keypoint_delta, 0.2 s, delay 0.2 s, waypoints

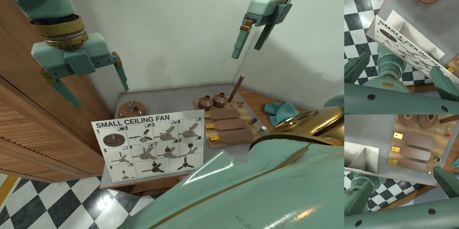R 250 159 404, 0 100 0, 84 0 54, 110. L -182 196 230, 0 100 0, 84 0 54, 110. Base. Head -33 51. Camera 1400, 0 78 63, 100 0 0

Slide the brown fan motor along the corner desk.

R500500500500499499500500499 L500499501499501498499500498 B507514530
